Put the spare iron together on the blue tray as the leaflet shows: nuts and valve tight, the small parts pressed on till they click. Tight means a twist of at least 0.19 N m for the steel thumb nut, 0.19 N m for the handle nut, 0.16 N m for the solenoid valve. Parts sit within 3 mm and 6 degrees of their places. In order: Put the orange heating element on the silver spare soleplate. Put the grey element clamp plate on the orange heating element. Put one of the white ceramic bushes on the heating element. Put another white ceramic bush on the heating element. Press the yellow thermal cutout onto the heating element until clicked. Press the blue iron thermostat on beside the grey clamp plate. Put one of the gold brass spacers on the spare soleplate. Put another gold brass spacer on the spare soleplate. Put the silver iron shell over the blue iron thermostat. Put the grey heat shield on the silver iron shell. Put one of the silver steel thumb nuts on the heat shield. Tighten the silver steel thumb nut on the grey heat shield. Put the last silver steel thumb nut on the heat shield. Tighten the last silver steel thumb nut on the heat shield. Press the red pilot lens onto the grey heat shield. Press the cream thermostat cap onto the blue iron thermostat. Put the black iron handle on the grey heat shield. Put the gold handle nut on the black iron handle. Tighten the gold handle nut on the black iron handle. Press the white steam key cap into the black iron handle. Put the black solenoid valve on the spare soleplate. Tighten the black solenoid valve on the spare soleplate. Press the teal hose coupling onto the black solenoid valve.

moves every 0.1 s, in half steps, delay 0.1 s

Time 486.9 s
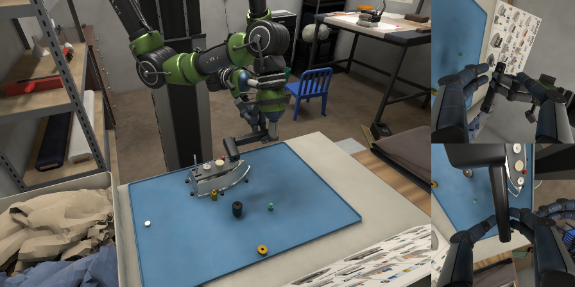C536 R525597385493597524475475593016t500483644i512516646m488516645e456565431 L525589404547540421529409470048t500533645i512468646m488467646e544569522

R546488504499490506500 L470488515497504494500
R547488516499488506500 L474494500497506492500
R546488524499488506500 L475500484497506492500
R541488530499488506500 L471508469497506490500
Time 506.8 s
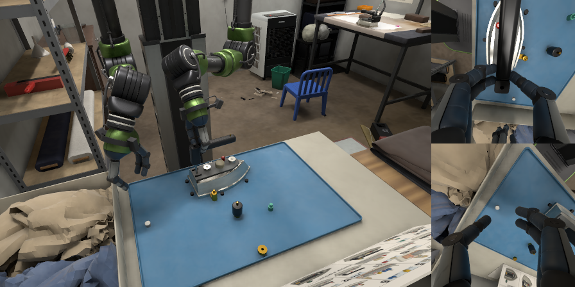C536 R440615369501600501546499589041t500470645i512529647m488529646e415576462 L482614397502600500543499410018t500518645i512483646m488482645e517576486

L500504502
hold
L502504502
hold
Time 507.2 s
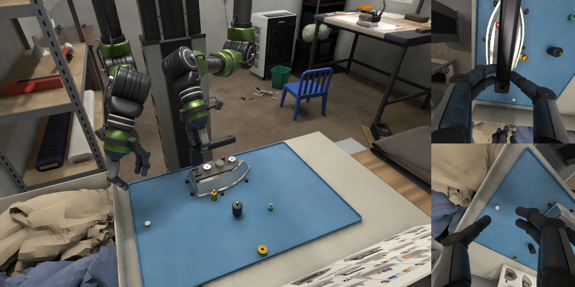C536 R440615369501600501546499589041t500470645i512529647m488529646e415576462 L482615397503600500543499410018t500518645i512483646m488482645e518576486

L502504502
L500504502
L500504502
L500504502498500500500
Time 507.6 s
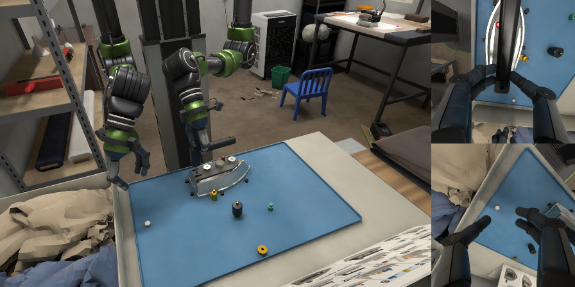C536 R440615369501600501546499589041t500470645i512529647m488529646e415576462 L482616397503600500543499410018t500518645i512483646m488482645e518576486

L502504502
L502504504
L502504502
L500504502
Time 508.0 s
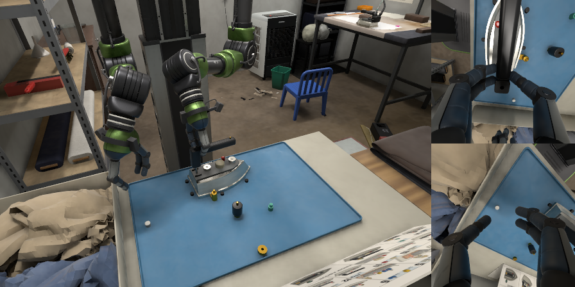C536 R440615369501600501546499589041t500470645i512529647m488529646e415576462 L482617397502600499543498410018t500518645i512483646m488482645e518576486

L500504502
L500504502
hold
L502504502
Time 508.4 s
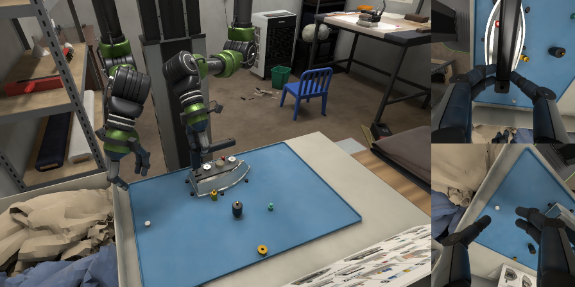C536 R440615369501600501546499589041t500470645i512529647m488529646e415576462 L482618397503600499543498410018t500518645i512483646m488482645e518576486

hold
L502504502
L500504502
L500504502
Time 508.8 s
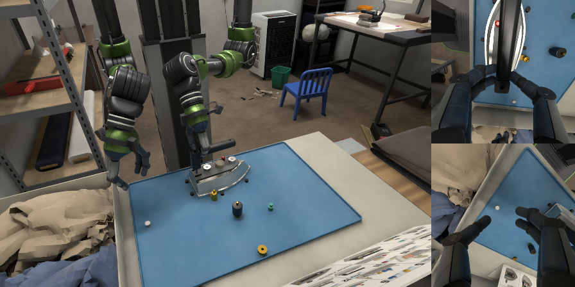C536 R440615369501600501546499589041t500470645i512529647m488529646e415576462 L482618397502600499543498410018t500518645i512483646m488482645e518576487

L500504502
L502504502
L502504502
L502504502
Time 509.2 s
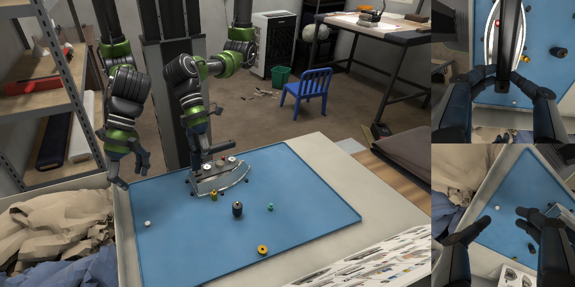C536 R440615369501600501546499589041t500470645i512529647m488529646e415576462 L482619397502600499543498410018t500518645i512483646m488482645e518576487

L500504502
L500504502
L500504502
hold
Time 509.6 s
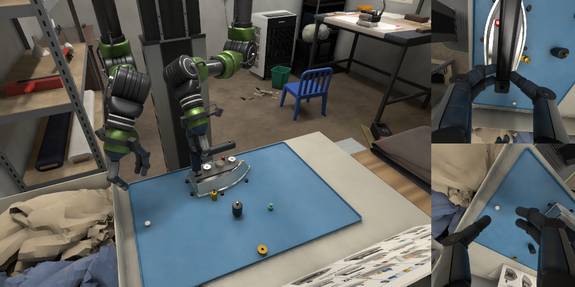C536 R440615369501600501546499589041t500470645i512529647m488529646e415576462 L482620397503600499543498410018t500518645i512483646m488482645e518576487

L502502502
L502504502
L500504502
L500504502
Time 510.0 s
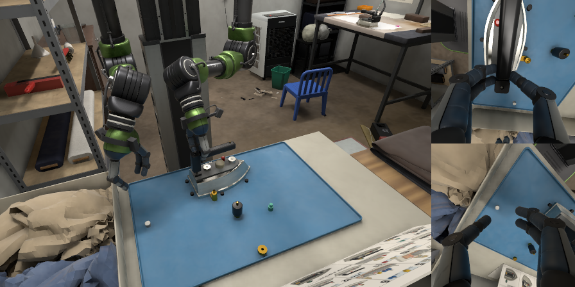C536 R440615369501600501546499589041t500470645i512529647m488529646e415576462 L482621397503600499543498410018t500518645i512483646m488482645e518576487

L500504502
L502504502500500500500
L502504502
L500504502i500520491m500518493
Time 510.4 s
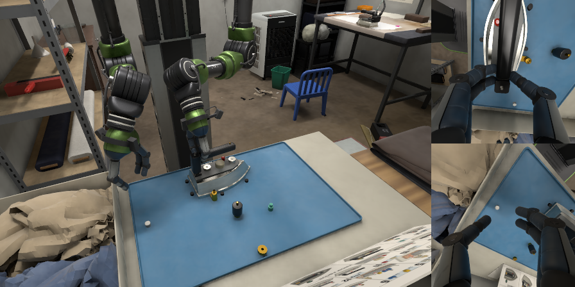C536 R440615369501600501546499589041t500470645i512529647m488529646e415576462 L482622397502600499543498410018t500518645i512483646m488482645e518576487

L500504502
L500504502
L502502502
L502502502
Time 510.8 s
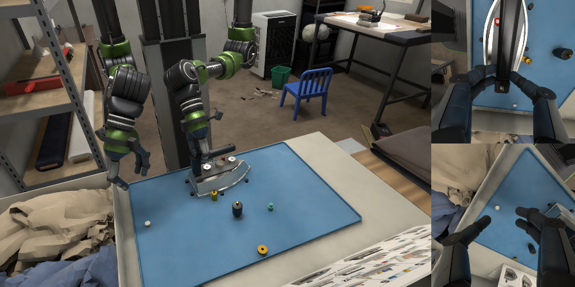C536 R440615369501600501546499589041t500470645i512529647m488529646e415576462 L482623397502600499543498410018t500518645i512483646m488482645e518576487

L502504502
L500504502502500498500
L500504502
L500504502
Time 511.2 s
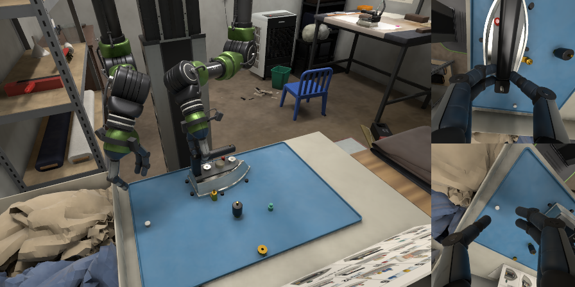C536 R440615369501600501546499589041t500470645i512529647m488529646e415576462 L482624397503600500543499410018t500518645i512483646m488482645e518576486

L502504502
L502504502
hold
L500504502
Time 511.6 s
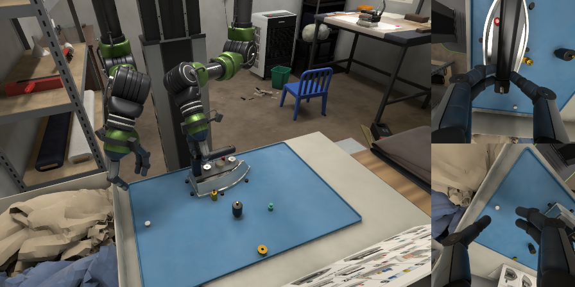C536 R440615369501600501546499589041t500470645i512529647m488529646e415576462 L482625397503600500543499410018t500518645i512483646m488482645e518576486

L500506502
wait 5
L502504504
hold
hold
L500500502
hold
hold
hold
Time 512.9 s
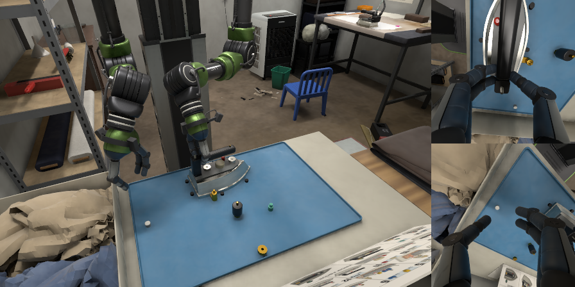C536 R440615369501600501546499589041t500470645i512529647m488529646e415576462 L482625397503600500543499410018t500518645i512483646m488481645e518576486

L500498502
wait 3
Lt500479491i500519492m500517494
Lt500490497i500509497m500508498
Lt500501500i500500501m500500501
Lt500502500i500499500m500499500
Lt500502500i500497500m500497500
Lt500503499i500496499m500496499
Lt500507500i500494500m500493500
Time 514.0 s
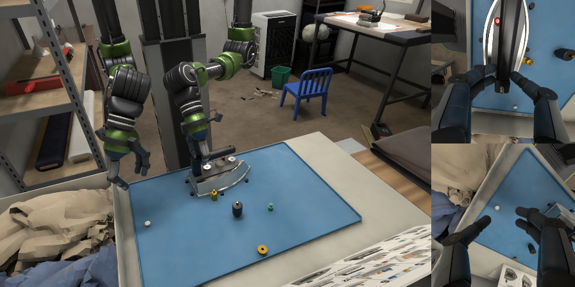C536 R440615369501600501546499589041t500470645i512529647m488529646e415576462 L482624397503600500543499410025t500521645i512480646m488478646e518576486

Lm500495500
Lm500498501
Li500498500
hold
R496484502 L502486502
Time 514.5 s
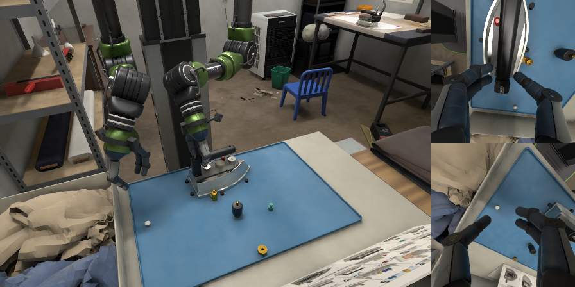C536 R440615369501600501546499589041t500470645i512529647m488529646e415576462 L482624397503600500543499410035t500527646i512475646m488474647e518576486

R490462503 L504464500
R480432500 L511440489500492502500
R468408497 L523426470498480502500m500499500
R461394492 L537434449498466502500
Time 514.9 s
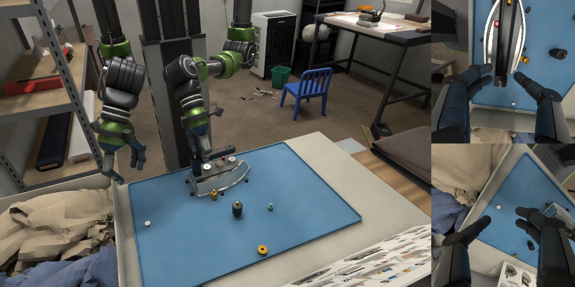C536 R437606369501600501546499589041t500470645i512529647m488529646e416576460 L483616395502600500547499412036t500527646i512474646m488475647e517576484

R457390492 L548454432500460502500
R456388494 L556472421500456502500
R458388494500500500500 L562480415500456502500
R460390496 L564484414500454500500
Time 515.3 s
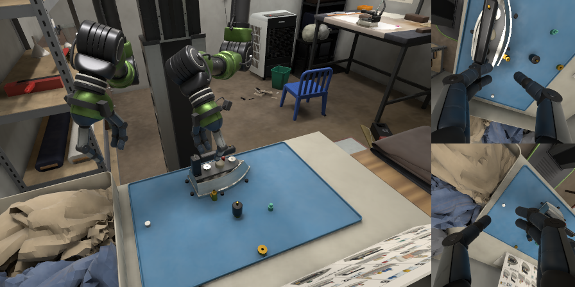C536 R429586367501600501546499589041t500470645i512529647m488529646e419577453 L493610382501600500568500427036t500527646i512474646m488474647e513574472

R462398496 L562486413500454500500
R468414499 L558488413498454502500
R476436500 L554490413498454502500
R486460501 L554490415498454502500
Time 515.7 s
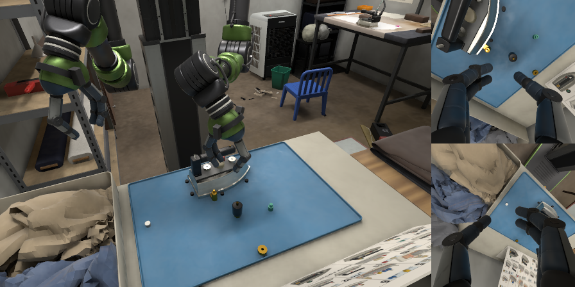C536 R422570366501600500546499589041t500470645i512529647m488529646e421576442 L505608364499600500587501451036t500527646i512474646m488474647e512569457

L554492417498454502500
L556492419498456502500
L556492419498456502500
R502498504 L556490419500456502500
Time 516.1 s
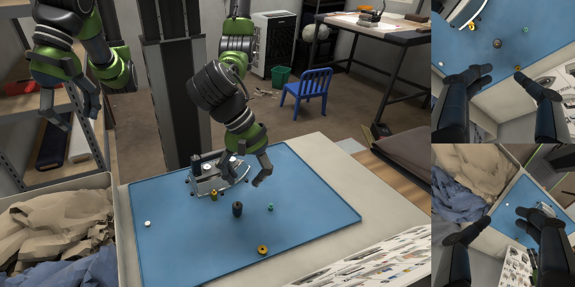C536 R422568366501600501546499589041t500470645i512529647m488529646e421575439 L513607351498600500596502474036t500527646i512474646m488474647e512560441

L553488423500456502500
L546488434498464502500
L535488451498472500500
L523492470498482500500
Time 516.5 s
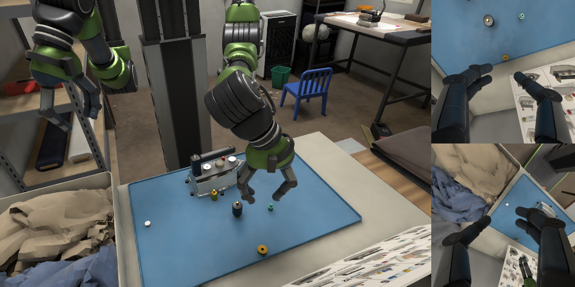C536 R422568366501600501546499589041t500470645i512529647m488529646e421575439 L522605338497600499600503498036t500527646i512474646m488474647e514548426

hold
L504496498
hold
hold
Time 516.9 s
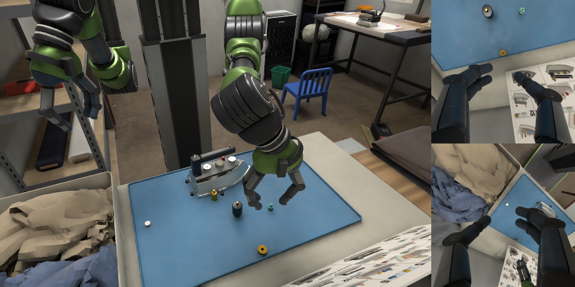C536 R422568366501600501546499589041t500470645i512529647m488529646e421575439 L523605336497600499600503501036t500527646i512474646m488474647e515546423

hold
R502502502 L502502502
R502512502e500512496 L502512502e500510496
R502526502e500528496 L502526502e500524496
R502540504e500544496 L500540504e500540496
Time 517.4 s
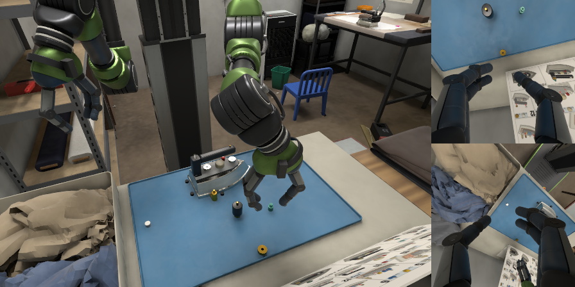C536 R422571366501600501546499589041t500470645i512529647m488529646e421577440 L523607336497600499600503501036t500527646i512474646m488474647e515548423

R502552502e500550502 L500552504e500546496
R500562502e499552508 L500562502e500546496
R500560502e499552506 L502560502e500546496
R500554504e500552502 L502552502e500548496
